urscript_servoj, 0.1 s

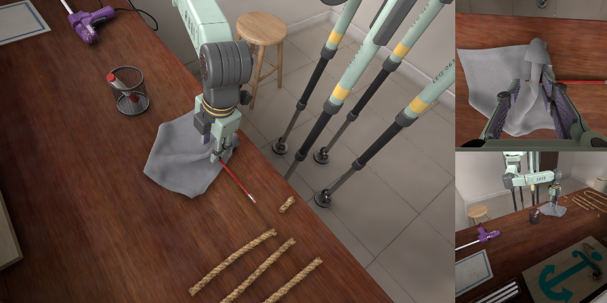R joints -13 90 -86 104 -90 96 -112, 449 442 786, 4 -3 -100, -75 66 -5, 40. Torso joints 587. Camera 409 791 1312, 0 -54 -84, -98 -16 10
servoj([-0.2201, 1.5710, -1.5055, 1.8168, -1.5746, 1.6800, -1.9496])
rq_move(170)
set_torso([0.587])

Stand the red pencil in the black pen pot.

servoj([-0.2219, 1.5903, -1.4837, 1.8147, -1.5497, 1.6967, -1.9479])
